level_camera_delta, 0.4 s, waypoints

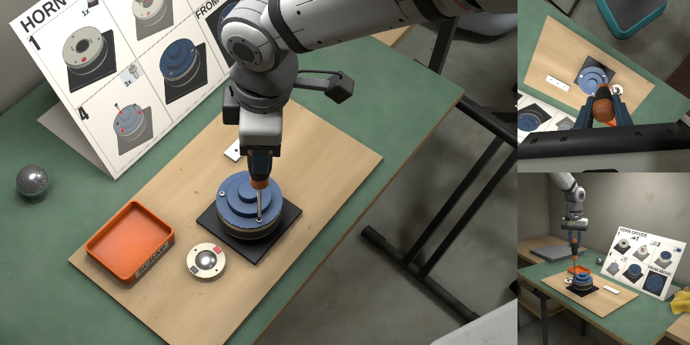R 7 765 515, 0 100 -1, -4 -1 -100, 29. Camera 1014, 1 84 54, 100 -1 0

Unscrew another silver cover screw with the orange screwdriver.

R499503501501386500472
